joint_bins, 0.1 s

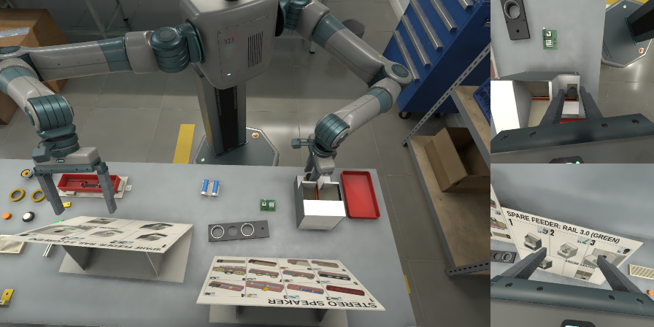R joints 85 110 -69 128 -103 79 -132, 399 -639 276, 47 -25 -85, -47 -88 0, 128. L joints 79 19 -80 102 81 -98 -31, 562 19 112, -1 -1 -100, -92 38 0, 39. Torso joints 667. Base. Camera 823 -392 919, -45 25 -86, 50 87 0

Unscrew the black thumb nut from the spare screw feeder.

128 128 128 128 128 128 128 255 128 128 128 128 128 128 128 75 128 128 128 128
